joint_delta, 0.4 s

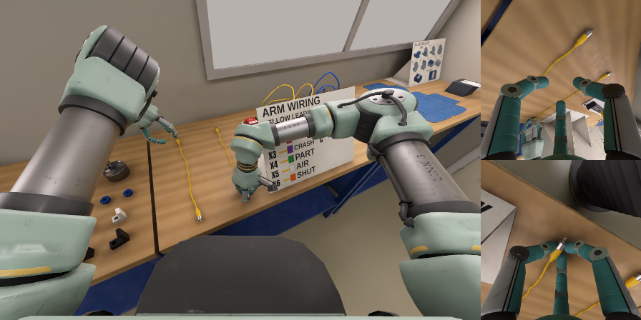R joints 97 16 -107 110 -115 87 136, 416 -19 14, 0 0 -100, -38 92 0, 14, tips 0 -17 146, 12 8 146, -11 8 146. L joints 113 -7 128 72 49 94 -70, 622 290 115, 18 -37 -91, 96 26 9, 45, tips 0 31 146, 27 -15 147, -26 -16 147. Torso joints 321. Base. Head 0 46. Camera 107 1 507, 69 0 -72, 0 -100 0

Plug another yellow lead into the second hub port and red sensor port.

R497500498500499498501493t500523487i476485481m523484481 L501500500501500500500499t500500500i500500500m500500500 B500500500
